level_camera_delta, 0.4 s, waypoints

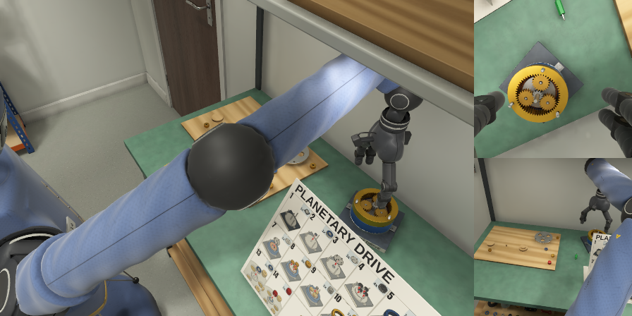R 336 691 607, 0 100 0, -4 1 100, 123, tips 0 -74 176, 15 72 178, -15 73 178. Base. Camera 844, -1 71 71, 100 2 0

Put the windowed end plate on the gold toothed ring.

R410541626501476500501t500499500i500500500m500500500 B500500500
